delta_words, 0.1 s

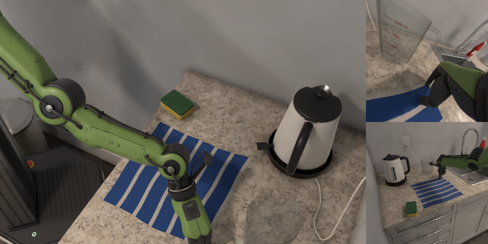R 41 936 403, 5 100 1, 35 -1 -94, 18, tips 15 24 124, 15 69 126, 6 43 74, -10 40 66. Camera 951, 0 78 63, 100 0 0

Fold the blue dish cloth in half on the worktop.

R left 1 down 4 tipaway 0 close 5t500505499i501496499m501500500r500500500
